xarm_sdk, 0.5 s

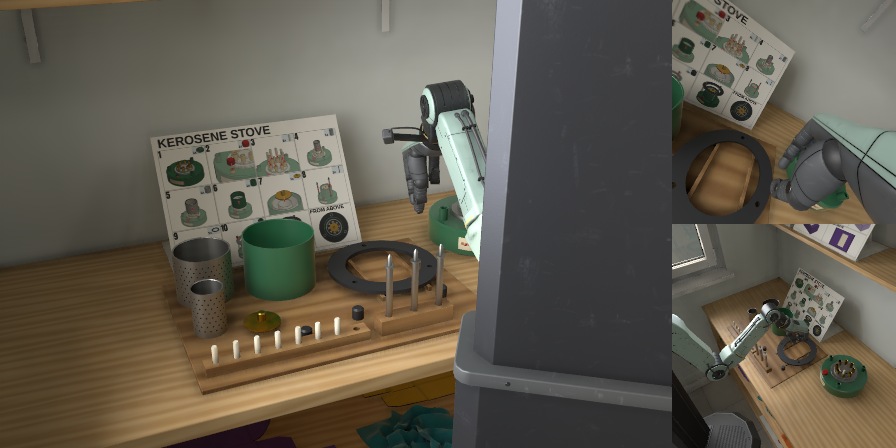R 549 269 172, 2 0 -100, 94 33 2, 7, tips 19 37 148, 21 75 150, 8 52 89, -14 48 79. Base. Camera -787 89 721, 88 23 -41, 24 -97 -2
arm.set_servo_cartesian([548.8, 268.6, 171.9, 179.0, 0.3, 109.5])
arm.set_gripper_position(54)
arm.move_thumb(19.2, 37.3, 148.3)
arm.move_index(20.9, 75.2, 150.2)
arm.move_middle(8.3, 52.1, 89.4)
arm.move_ring(-13.6, 48.1, 79.4)
base.move(0.0, 0.0, 0.0)

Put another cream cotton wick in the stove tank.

arm.set_servo_cartesian([437.5, 320.0, 164.7, 179.8, -0.1, 119.4])
arm.move_thumb(19.3, 37.2, 148.3)
arm.move_index(20.9, 75.1, 150.2)
arm.move_middle(8.2, 51.4, 89.0)
arm.move_ring(-13.6, 48.1, 79.2)
